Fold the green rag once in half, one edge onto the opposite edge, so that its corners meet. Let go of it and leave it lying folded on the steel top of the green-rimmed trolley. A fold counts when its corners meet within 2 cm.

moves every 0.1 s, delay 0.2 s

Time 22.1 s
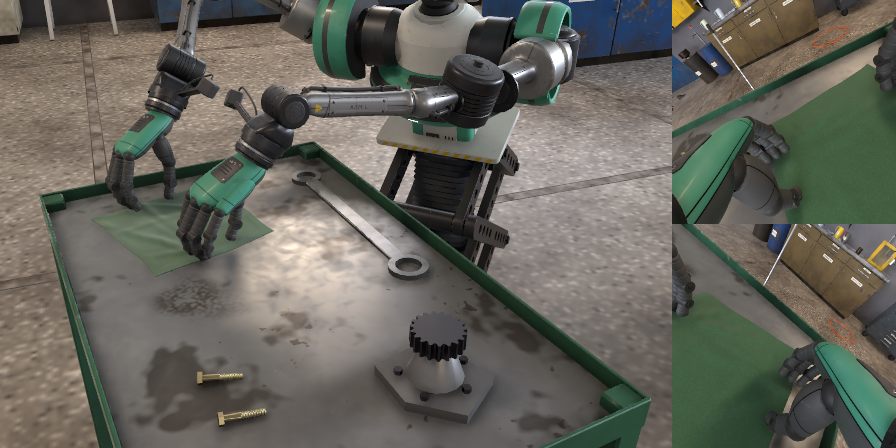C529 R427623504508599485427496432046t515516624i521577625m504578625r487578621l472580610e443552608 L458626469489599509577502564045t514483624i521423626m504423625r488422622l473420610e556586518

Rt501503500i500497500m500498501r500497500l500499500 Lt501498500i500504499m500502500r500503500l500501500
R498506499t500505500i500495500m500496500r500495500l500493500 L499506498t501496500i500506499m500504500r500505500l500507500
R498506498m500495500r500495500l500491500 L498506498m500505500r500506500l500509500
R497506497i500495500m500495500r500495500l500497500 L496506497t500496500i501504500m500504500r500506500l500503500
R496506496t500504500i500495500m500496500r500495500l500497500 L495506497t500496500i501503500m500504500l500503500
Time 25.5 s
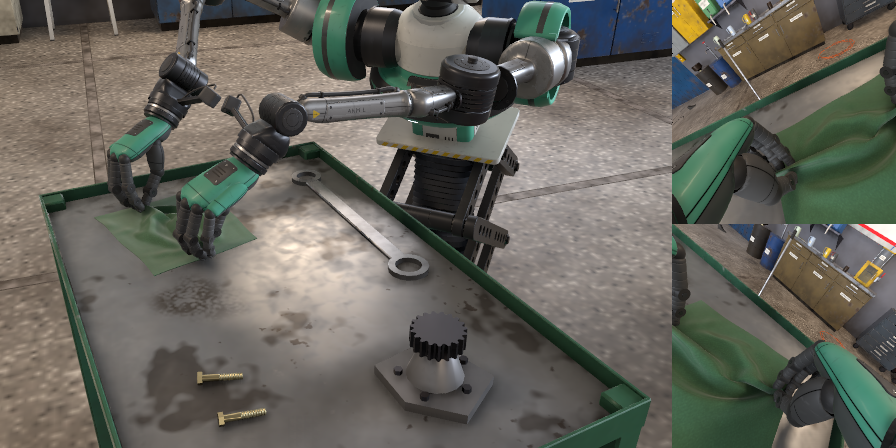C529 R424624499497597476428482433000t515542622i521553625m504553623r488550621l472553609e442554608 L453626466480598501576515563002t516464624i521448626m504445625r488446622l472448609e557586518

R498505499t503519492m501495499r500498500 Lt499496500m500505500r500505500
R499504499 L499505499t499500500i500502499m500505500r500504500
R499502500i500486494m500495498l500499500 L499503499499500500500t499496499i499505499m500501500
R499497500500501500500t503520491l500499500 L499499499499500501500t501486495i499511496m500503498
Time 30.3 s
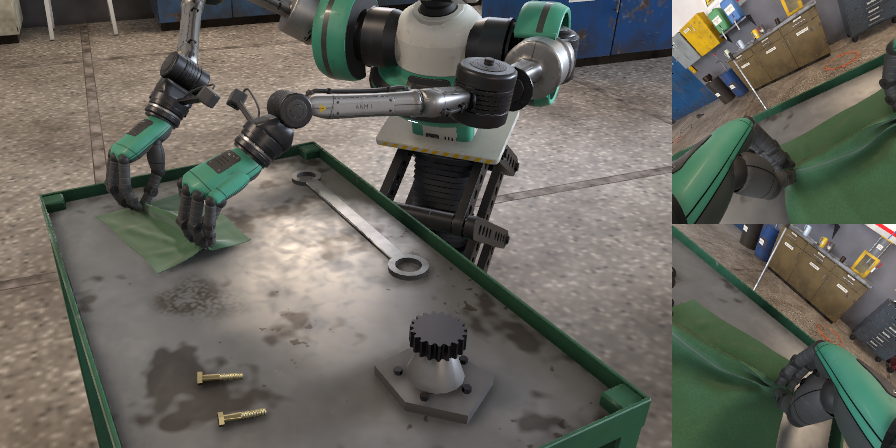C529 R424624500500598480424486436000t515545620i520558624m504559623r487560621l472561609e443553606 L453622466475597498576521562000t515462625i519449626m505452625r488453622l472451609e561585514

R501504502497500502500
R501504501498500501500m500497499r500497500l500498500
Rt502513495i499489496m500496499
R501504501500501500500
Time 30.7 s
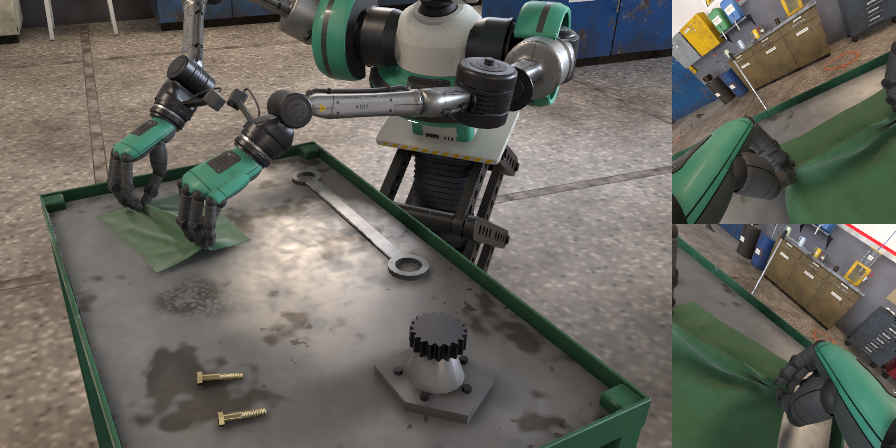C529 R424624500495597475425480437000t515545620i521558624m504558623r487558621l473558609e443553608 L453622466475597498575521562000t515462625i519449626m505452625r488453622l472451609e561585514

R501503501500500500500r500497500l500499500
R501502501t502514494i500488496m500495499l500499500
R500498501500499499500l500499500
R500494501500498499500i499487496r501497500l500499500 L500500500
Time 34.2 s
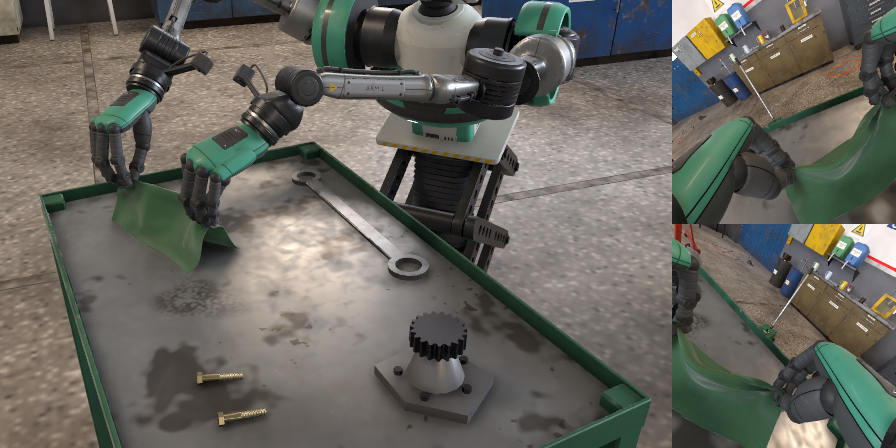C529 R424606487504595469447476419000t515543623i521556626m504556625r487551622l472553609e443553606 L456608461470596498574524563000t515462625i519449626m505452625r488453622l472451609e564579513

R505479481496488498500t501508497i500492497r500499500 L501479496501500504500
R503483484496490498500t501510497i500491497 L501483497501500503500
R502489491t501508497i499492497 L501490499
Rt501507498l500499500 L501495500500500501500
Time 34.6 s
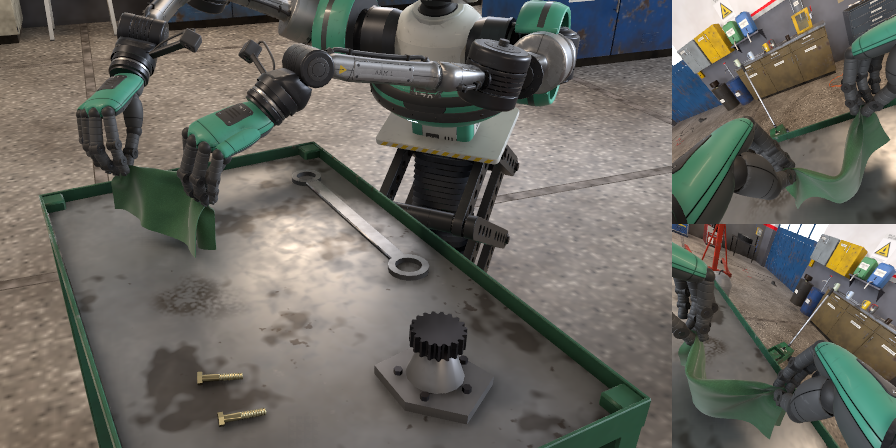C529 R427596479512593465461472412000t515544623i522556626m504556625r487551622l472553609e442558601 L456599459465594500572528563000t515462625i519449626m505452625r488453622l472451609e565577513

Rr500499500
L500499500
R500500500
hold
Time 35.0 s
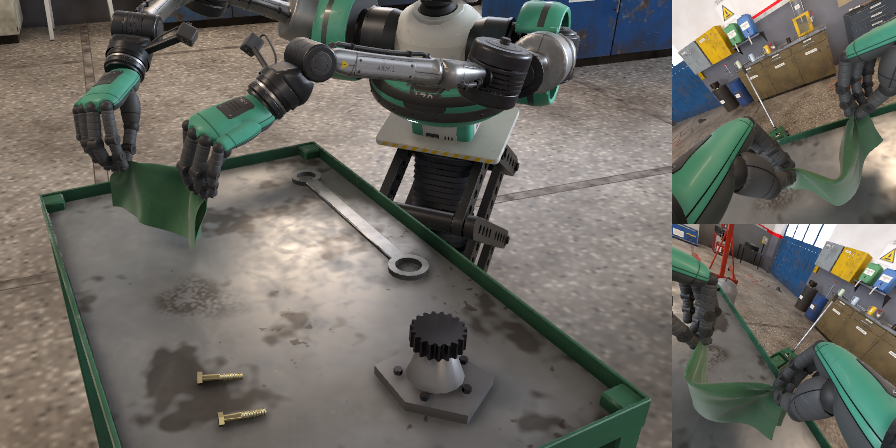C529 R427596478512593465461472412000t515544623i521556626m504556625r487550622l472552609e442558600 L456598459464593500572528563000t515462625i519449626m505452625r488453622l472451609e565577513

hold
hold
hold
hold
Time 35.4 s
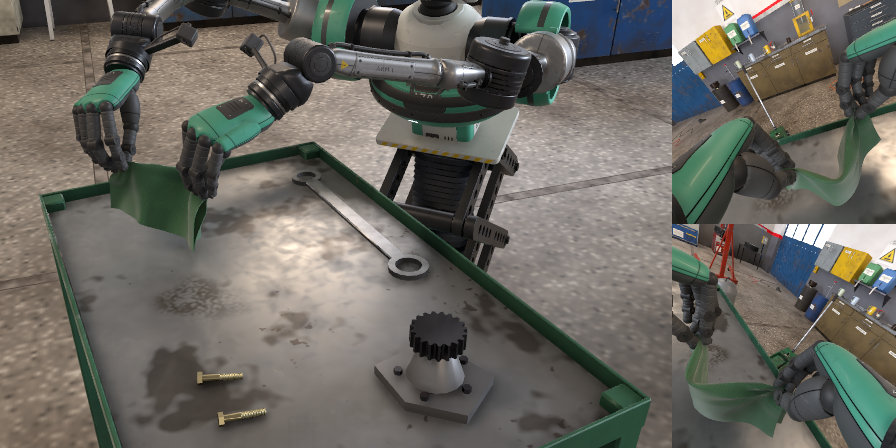C529 R427596478512593465461472412000t515544623i521556626m504556625r487550622l472552609e442558600 L456599459464593500572528563000t515462625i519449626m505452625r488453622l472451609e565577513

hold
hold
hold
hold
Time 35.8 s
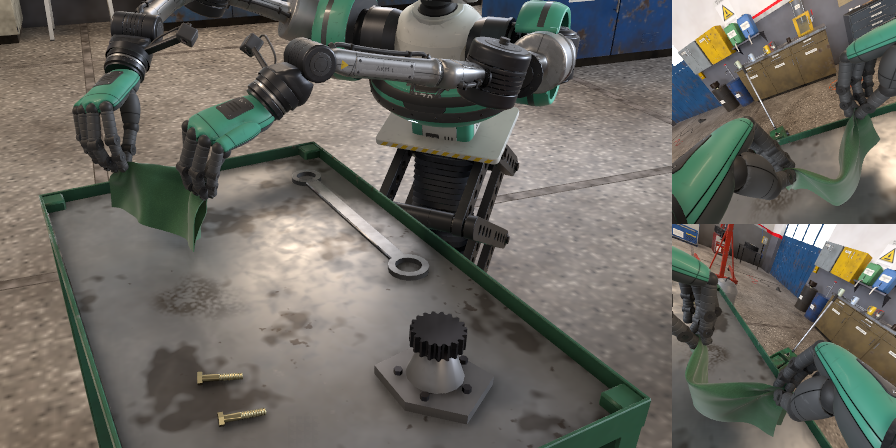C529 R427596478512593465461472412000t515544623i521556626m504556625r487550622l472552609e442558600 L456599459464593500572528563000t515462625i519449626m505452625r488453622l472451609e565577513

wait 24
R504507505499499500500 L504507505
R508514510 L508514510499500501500
R511519515499500501500 L512520515499499501500
R513519519 L515521518499498501500e533505484
R514520525500502502500 L519521521499497500500
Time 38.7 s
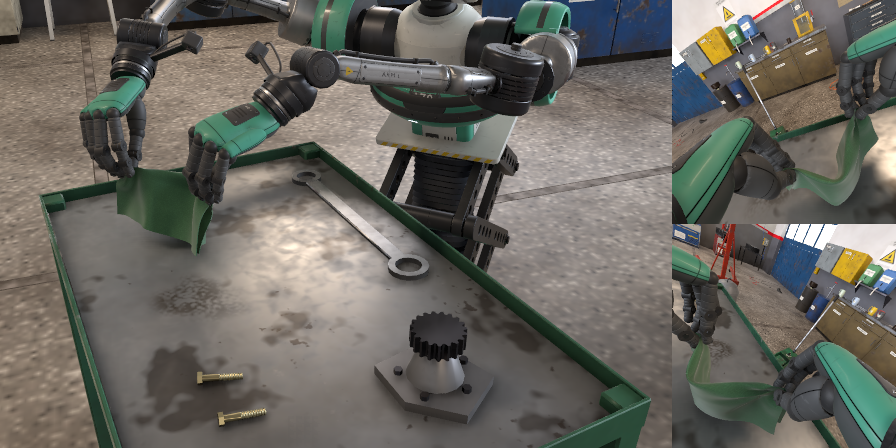C529 R429601482512593464462471412000t515544623i521556626m504556625r487550622l472552609e441558604 L458604462463593498572529563000t515462625i519449626m505452625r488453622l472451609e572579508

R514520529501503503500 L522520523499496498500
R514520530502505503500t501510496i499490497m500496499 L523520523498493497500
R512522530503507503500t502512495i499489496m500496498 L523521522498490496500
R511523529503509504500t502515494i499487496m500495498 L523523521498488496500
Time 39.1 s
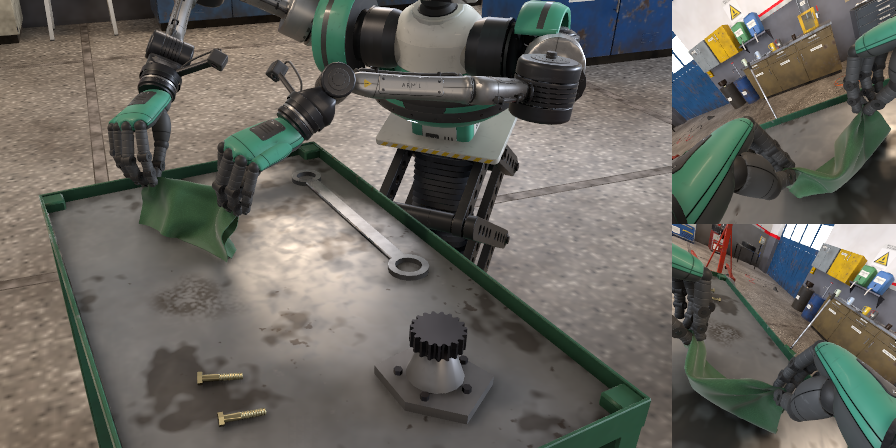C529 R435611494506593465458470414000t515544623i521556626m504555625r487550622l472552609e441554614 L468613472465593492566530568000t515462625i519449626m505452625r488453622l472451609e585580503

R510522528502510504500t502518492i499486494m501494497l500499500 L522522519498487496500
R511519526501507503500t503520491i499485494 L520520519498490497500e509501498
R512515523501504502500t503521490i499484493m501493497r500499500 L517516520499493498500e509500498
R511511519t503518492i500486494m500494497 L514512517
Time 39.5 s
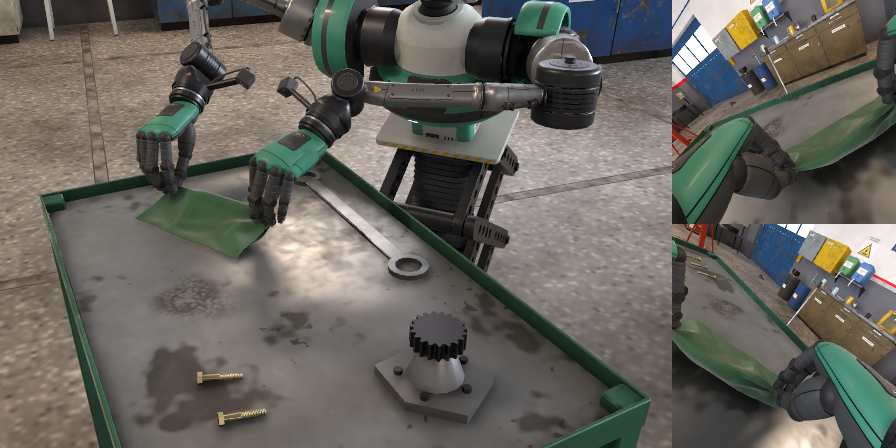C529 R439619504498594466451470419000t515544623i520556626m504555625r487550622l472551609e439557621 L476621479470594485557530576000t515462625i519449626m505452625r488453622l472451609e591582501

R509508514501501500500t502510496i500490496m500496498 L510508513
R505504508t502513495i500489496m500495498 L506504507
Rt501511496i499490496m500496498
Rt501509497i500491497
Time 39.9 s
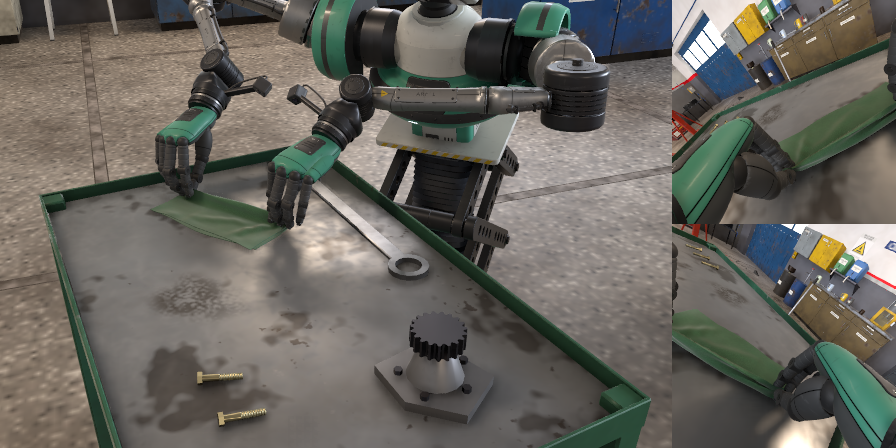C529 R443622510497594467449470419000t515544623i521556626m504555625r487549622l472551609e438561626 L481625484471595484555530578000t515462625i519449626m505452625r488453622l472451609e594583501

Rt501511495i500489496
Rt502514494i499488496m501495498
Rt502517493i498487495m501494498
Rt501509497i499491497m500496499
hold
Rt501512495i499489496m500496498
Rt501509497i499491497l500499500
hold
Rt501510496
Rt501509497
Rr500499500
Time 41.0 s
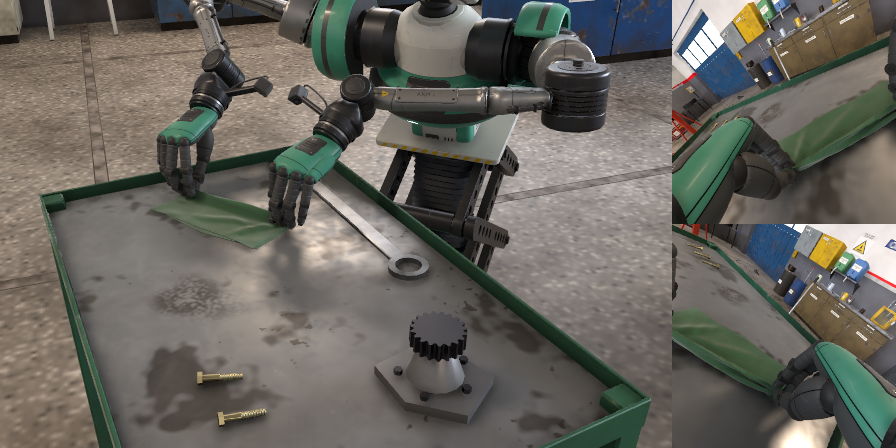C529 R443622510497594467449470419000t515543624i522556626m504554626r487548622l472550609e438561626 L481625484472595484555529578000t515462625i519449626m505452625r488453622l472451609e594583501

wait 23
R500499500t501508497i499492497m500498498r500502500l500501500 L501499500500500499500t503476490i500515494m500504498r499499500l500498500
R500498501501500499500t500498499i499500498m500504499r500509501l499506501 L501498500501500499500t502489495i501501499m499495499r499492501l499491501
R500496501502500499500t500487501i499509499m500511500r500516500l499516501 L501496501502500498500t501506499i502489500m500487500r500484500l499485501
R500494502503500498500t499482501i500513499m500513500r500520501l500518500 L501494501503500498500t501513500i502483501m500484501r500482500l499482500
R501492502505500497500t499484501r500512499l501512499 L501492502505500497500t500516501i502482499m500485501l501487499
R502492503506500496500t500492500m500505500r500506499l501507499 L501491503506500496500t500510501i501490499m500490501r500492500
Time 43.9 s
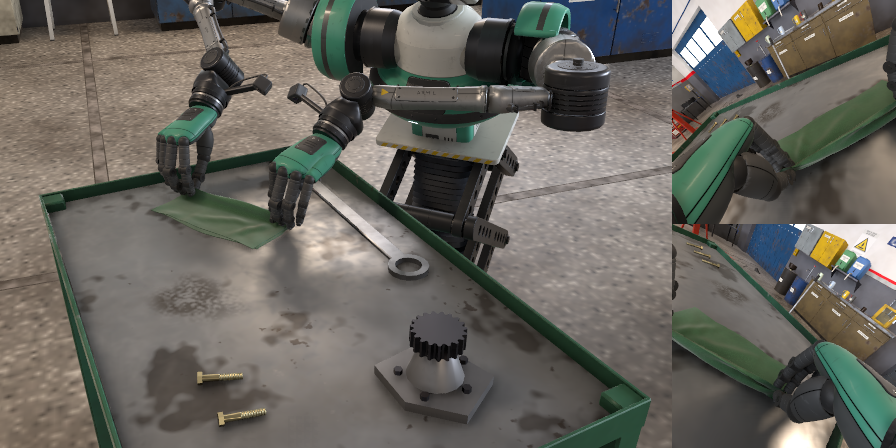C529 R443621510498595470449473418016t515532624i521563625m504564625r487563622l471564610e438559626 L481624485474596487556526579010t515466624i520441626m504440625r487438622l471437610e593582501

R505493505508500495500 L503493507508500495500t500503500m500495500l501496500
R507497508509500494500r500501500 L505497510508500494500
R507501509506500496500 L506502510506500496500l500499500
R506506508503500498500 L505506509503500498500
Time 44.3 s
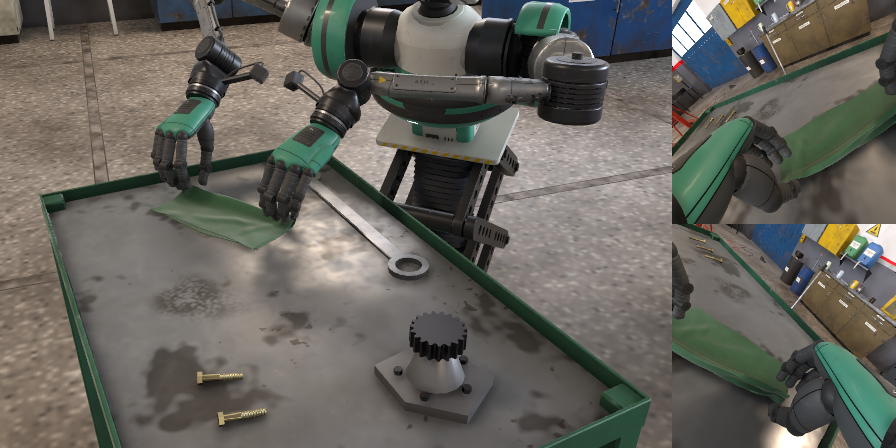C529 R444619512504597478447484417029t515525624i521569625m504569625r487569621l472571609e440555625 L482622487480598495557516581030t515476624i521431625m504431625r487431622l472429609e592580501

R505509506 L504510507e502500500
R503510505 L503510505
R502507503 L502506502
L501503501
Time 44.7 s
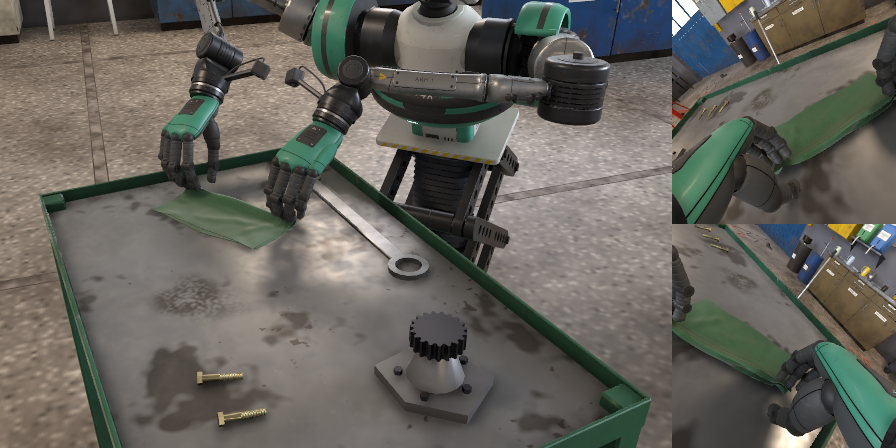C529 R447622515507598482447489416030t515524624i521569625m504569625r487569621l472571609e440556626 L484625490483598499557511581029t515475624i521431625m504431625r487430622l472429609e593580501

hold
hold
hold
R499489501t500497500i500503500m500504500r500504500l501504500 L501490500t500504500i500497500m500497500r500496500l500496500
R497478501t500491500i500509500m501510500r500509500l501510500 L502478498t500511500i500491500m500491500r500491500l500491500
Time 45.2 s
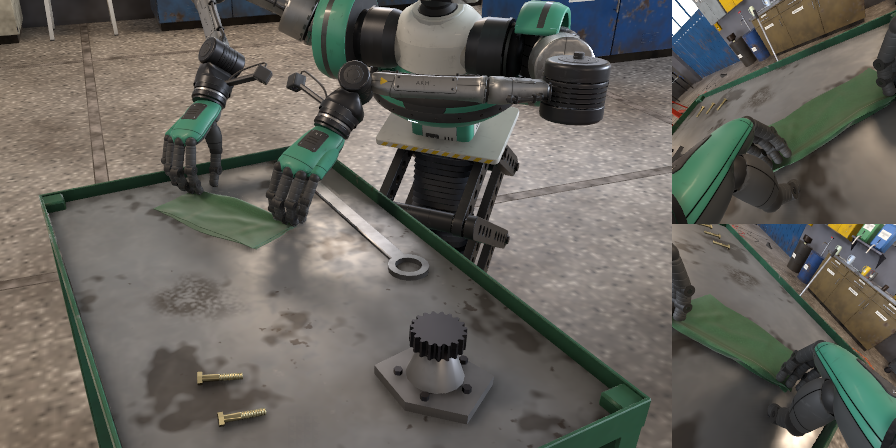C529 R447623516507598482447489416030t515524624i521569625m504569625r487569621l472571609e440556626 L485625491483599499557510581029t515475624i521431625m504431625r487430622l472429609e593580501

R492465499t500486500i500514500m500515500r500514500l501513500 L503465492t500515500i500486500m500486500r500488500l500488500
R487459497t500487500i500513500m500513500r500513500 L503459487t500513500i500487500m500487500r500488499l501490500
R482457495m500507500 L502457481t500507500e500482503
R480462494l500502500 L501461480r500496500l500498500e498483503
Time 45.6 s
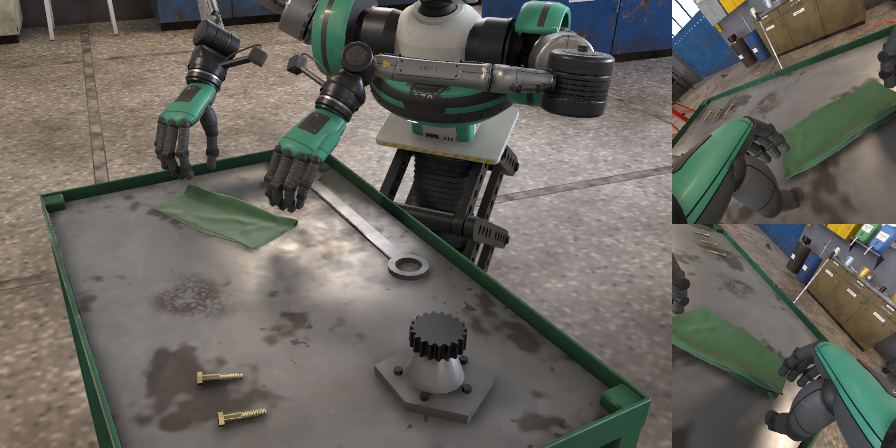C529 R443608515507598482447488416059t515510624i521584625m504585625r487584621l473584609e441554629 L486611487483598499557511581059t515491624i521416625m504416625r487417622l473415609e594576501

R483471494l500502500 L501470483l500497500e498487503
R488481496l500502500e501499497 L501481488
R495489497l500502500 L500489494500500500500l500499500
R499498500
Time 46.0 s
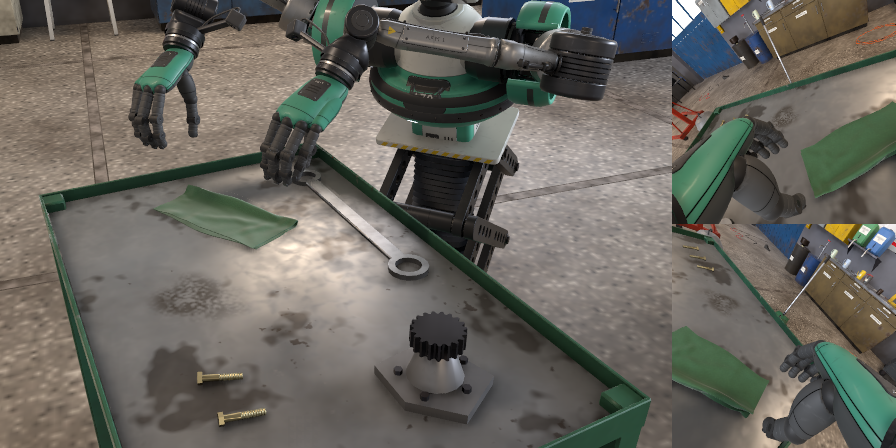C529 R437598513507598482447489416062t515508624i521585625m504586625r487586621l473587609e442551628 L486600480482598499557511581062t515492624i521414625m504414625r487414622l473412609e593570502

L500498500
hold
hold
hold
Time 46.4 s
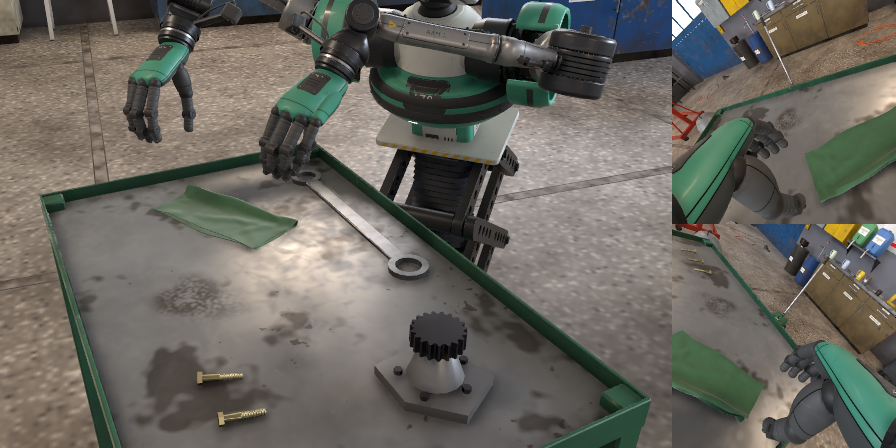C529 R437597513507598482447489416062t515508624i521585625m504586625r487586621l473588609e442552628 L486600480483599500557510581062t515492624i521414625m504414625r487414622l473412609e593571502

hold
hold
hold
hold
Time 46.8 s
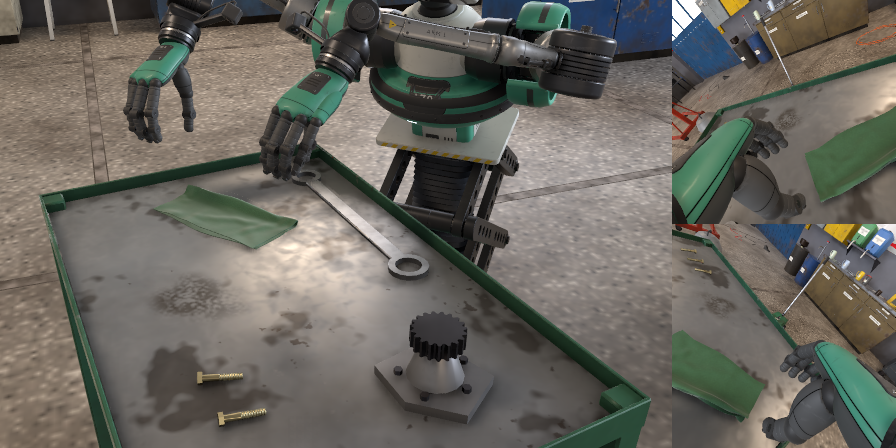C529 R437597513507598482447489416062t515508624i521585625m504586625r487586621l473588609e442552628 L486600480483599500557510581062t515492624i521414625m504414625r487414622l473412609e593571502

hold
hold
hold
hold
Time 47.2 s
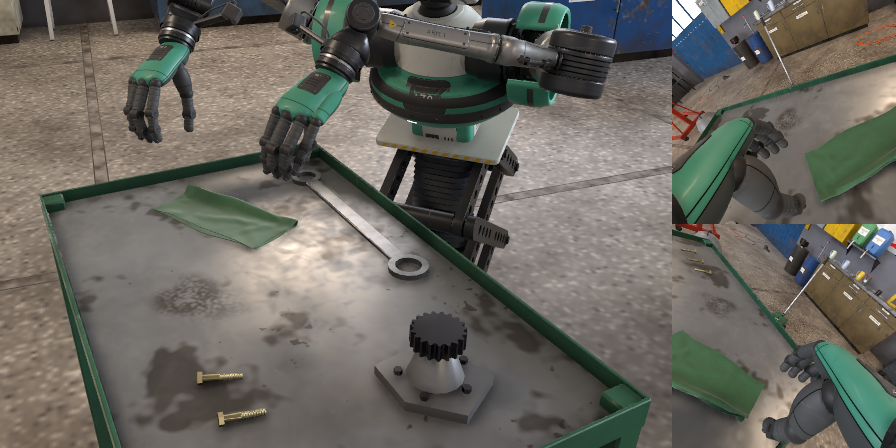C529 R437597513507598482447489416062t515508624i521585625m504586625r487586621l473588609e442552628 L486600480483599500557510581062t515492624i521414625m504414625r487414622l473412609e593571502

done
